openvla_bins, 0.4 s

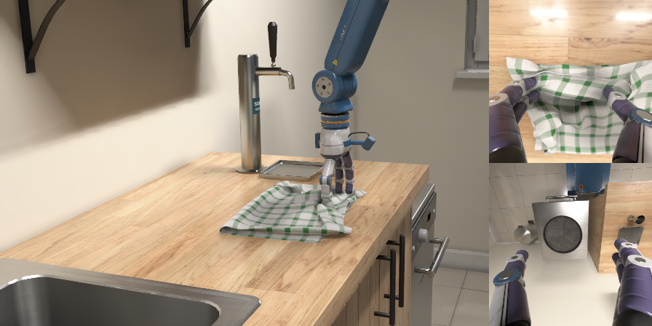R 375 -466 1904, 4 97 23, -40 23 -89, 126, tips 0 -75 146, 12 74 147, -12 74 147. L 193 68 1444, 4 97 24, -42 24 -87, 98, tips 0 58 144, 12 -58 145, -12 -56 145. Camera 1340, -4 -97 -23

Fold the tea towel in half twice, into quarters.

128 128 128 128 128 128 255 128 128 128 128 128 128 128 128 128 131 127 131 128 128 128 121 128 106 128 128 145 129 128 144 129
